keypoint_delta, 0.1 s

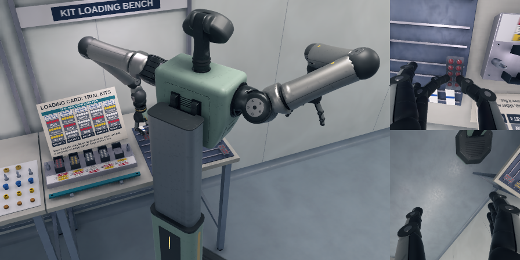R 489 913 1319, 0 100 0, -83 0 56, 126, tips 0 -75 145, 23 74 147, 0 74 147, -23 74 147. L -260 1212 1593, 6 100 3, -93 6 -37, 10, tips 0 11 145, 23 -79 145, 0 -17 146, -23 -77 145. Base. Camera 1312, 1 60 80, 100 -1 0

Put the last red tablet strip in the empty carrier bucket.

R500500500500500500500500500 L455496474513499505494500498t500487494i500500500m500522491r500500500 B500500500
